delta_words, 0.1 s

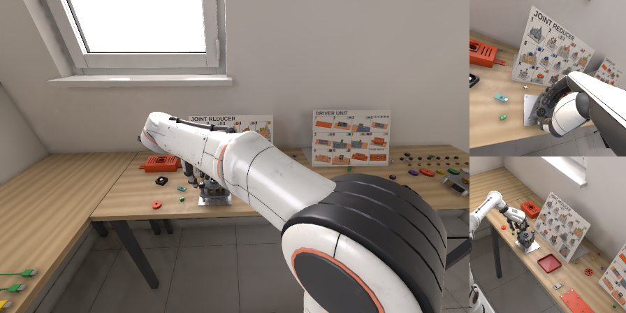R -132 449 516, -1 100 0, 47 0 88, 34, tips 21 38 177, 33 94 179, 9 94 178, -14 57 94, -31 56 85. Base. Camera 586, 0 56 83, 100 0 0

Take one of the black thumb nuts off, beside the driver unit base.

R down 11 close 1t500500500i500500500m500500500r500500499l501500500 B500500500
